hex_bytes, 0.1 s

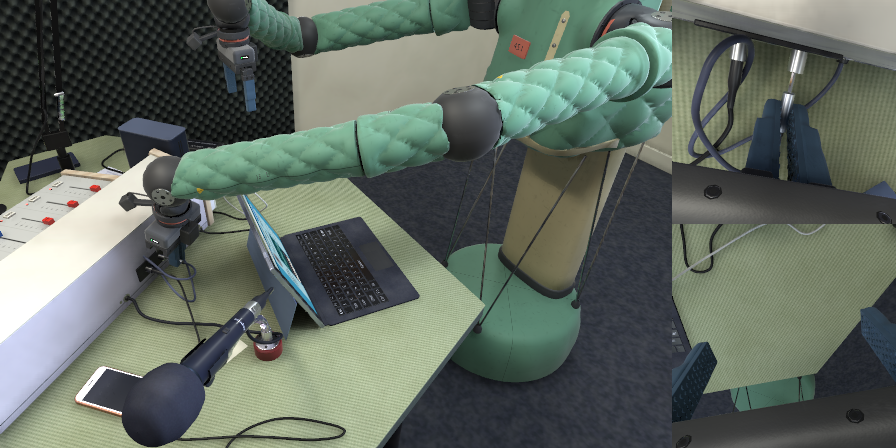R -219 463 1084, 0 100 0, -50 0 87, 110. L -321 666 750, -17 98 14, 38 -7 92, 7. Camera 725, 0 61 79, 100 0 0

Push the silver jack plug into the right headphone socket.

8008028008008008010008027FF80F825802805FFB
